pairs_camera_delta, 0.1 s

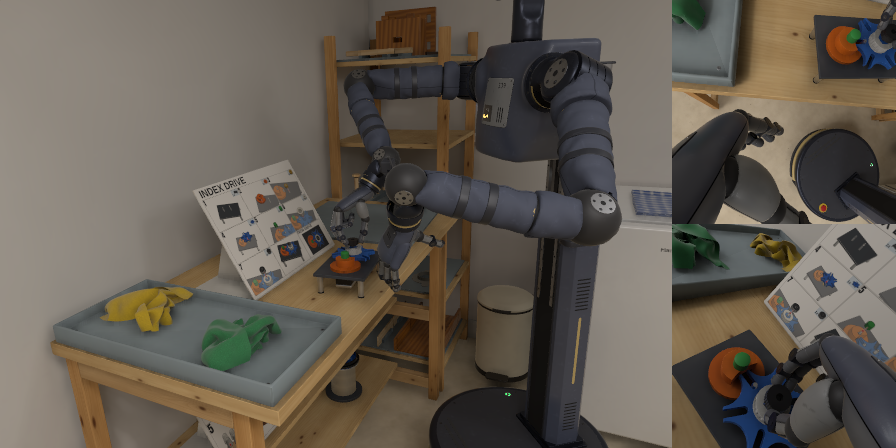R 40 38 1281, 7 100 7, -99 7 -9, 25, tips 15 24 124, 24 63 125, 7 64 125, -10 41 66, -21 39 59. L 161 73 1010, 63 45 63, 74 -60 -32, 96, tips 15 12 123, 21 -106 124, 4 -106 125, -13 -107 122, -28 -104 102. Base. Camera 1375, -5 -95 -30

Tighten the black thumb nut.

R: position x=+1 y=+0 z=+0 rotation rx=+0.2 ry=+3.3 rz=+1.0 grip=-16 thumb thumb_x=+1 thumb_y=+12 thumb_z=-3 index index_x=-2 index_y=-7 index_z=-3 middle middle_x=-1 middle_y=-7 middle_z=-3 ring ring_x=+0 ring_y=+0 ring_z=-3 little little_x=+1 little_y=+0 little_z=-3 | L: position x=+0 y=+0 z=+0 | base forward=+0 left=+0 turn_left=+0.0
